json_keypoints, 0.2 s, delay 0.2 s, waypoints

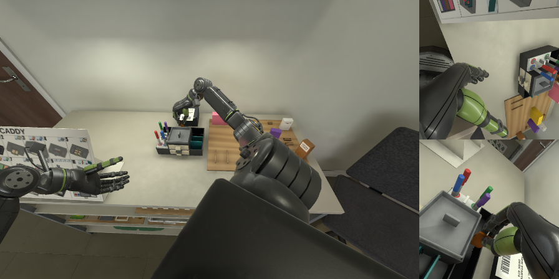R 502 -496 115, 3 7 -100, 87 49 6, 0, tips 15 40 124, 24 54 126, 6 54 125, -10 43 56, -22 42 51. L 464 -144 182, -43 -88 -20, -28 -8 96, 96, tips 15 12 123, 21 -106 124, 4 -106 125, -13 -107 122, -28 -104 102. Base. Head -58 47. Camera 66 -71 621, 36 -58 -73, -85 -53 0
{"right": {"points": [498.7, -504.4, 235.1, 493.0, -500.7, 114.9, 510.4, -490.9, 116.0], "thumb": [15.4, 40.1, 124.2], "index": [23.5, 53.5, 125.6], "middle": [5.5, 53.6, 125.1], "ring": [-9.9, 42.7, 55.7], "little": [-21.9, 41.9, 51.0]}, "left": {"points": [516.0, -38.9, 205.9, 447.9, -148.9, 238.0, 480.1, -140.0, 126.9], "thumb": [15.0, 12.0, 123.1], "index": [21.1, -105.7, 124.2], "middle": [4.0, -106.2, 125.3], "ring": [-12.6, -106.9, 121.5], "little": [-28.2, -104.4, 102.2]}, "base": [0.0, 0.0, 0.000], "head": [-1.012, 0.821]}

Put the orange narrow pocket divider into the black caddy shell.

{"right": {"points": [499.1, -505.3, 225.1, 492.8, -500.1, 104.9, 510.2, -490.5, 106.1], "thumb": [19.2, 61.0, 115.2], "index": [20.7, 41.1, 120.4], "middle": [5.2, 44.5, 120.4], "ring": [-10.0, 43.0, 55.3], "little": [-21.3, 41.0, 51.7]}, "left": {"points": [515.6, -39.1, 205.4, 447.6, -149.1, 237.5, 479.7, -140.2, 126.4], "index": [21.1, -105.6, 124.2]}, "base": [-0.3, -0.2, 0.000], "head": [-1.004, 0.821]}
